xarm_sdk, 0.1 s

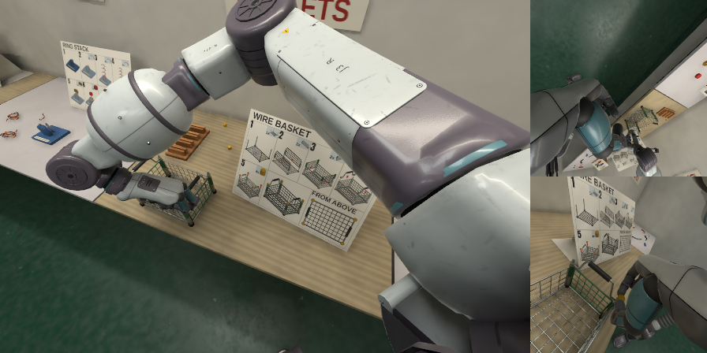R 544 33 954, 0 -12 -99, -56 -82 10, 3, tips 24 41 133, 27 71 136, 9 56 79. L 522 592 1136, 33 -94 3, 5 5 100, 5, tips 24 -40 133, 27 -76 136, 9 -54 93. Base. Head -27 51. Camera 161 -35 1478, 56 -29 -77, -46 -89 0
right.set_servo_cartesian([544.1, 33.2, 954.1, 174.2, -3.8, -34.1])
right.set_gripper_position(21)
right.move_thumb(24.4, 40.5, 132.7)
right.move_index(26.9, 71.4, 135.6)
right.move_middle(8.7, 56.3, 78.6)
left.set_servo_cartesian([522.4, 591.7, 1135.9, 88.4, 3.5, 19.1])
left.set_gripper_position(33)
left.move_thumb(24.3, -40.2, 133.4)
left.move_index(26.6, -75.9, 135.9)
left.move_middle(9.0, -54.4, 92.7)
base.move(0.0, 0.0, 0.0)
head.move(-27.2, 50.7)

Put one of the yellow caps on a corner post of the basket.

right.set_servo_cartesian([544.2, 33.2, 952.1, 174.2, -3.8, -34.0])
right.set_gripper_position(22)
right.move_thumb(24.4, 39.5, 132.7)
right.move_index(26.9, 72.4, 135.6)
right.move_middle(8.7, 56.3, 78.5)
left.set_servo_cartesian([522.5, 591.7, 1135.6, 88.4, 3.5, 19.1])
left.set_gripper_position(34)
left.move_thumb(24.3, -41.0, 133.5)
left.move_index(26.2, -76.3, 136.2)
left.move_middle(9.0, -54.5, 92.8)
base.move(0.0, 0.2, 0.0)
